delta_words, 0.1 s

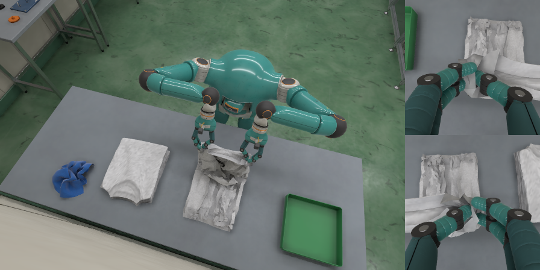R 4 906 434, -14 88 -46, -96 0 28, 0, tips 0 -8 145, 12 7 146, -12 7 146. L 208 905 372, -14 88 -46, -96 0 29, 0, tips 0 7 144, 12 -2 145, -12 -7 147. Base. Camera 1218, 1 88 47, 100 -1 0

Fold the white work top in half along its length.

R left 9 down 8 near 24 tipaway 0t500510495i500492496m500492496 L left 8 down 9 near 25 tipaway 1 tipright 1t500484491i500510495m500516493 B500500500
